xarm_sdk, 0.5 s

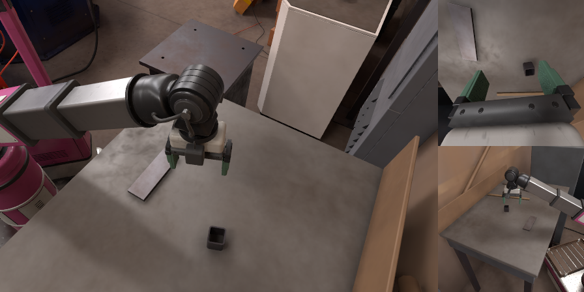R 347 643 159, 2 3 -100, 39 92 4, 94. Camera 665 564 656, -56 21 -80, 26 96 6
arm.set_servo_cartesian([346.7, 643.1, 159.0, 178.0, 0.5, 156.8])
arm.set_gripper_position(850)

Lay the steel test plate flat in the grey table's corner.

arm.set_servo_cartesian([277.8, 565.8, 102.1, 178.2, -0.4, 140.6])
